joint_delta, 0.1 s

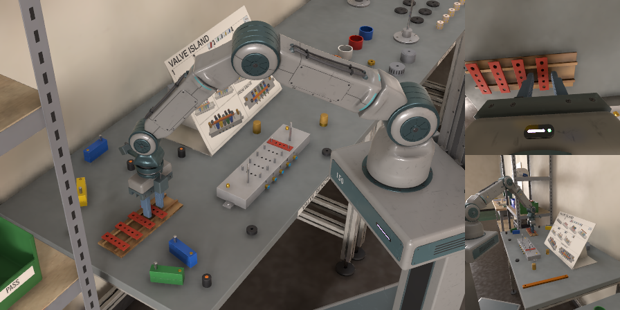R joints 19 59 -8 83 11 39 26, 603 -240 27, 0 0 -100, -85 -53 0, 36. Torso joints 602. Base. Camera 859 969 1148, -29 -73 -62, -93 36 0

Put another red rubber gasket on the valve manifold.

R500499500500500501500464 B500500500
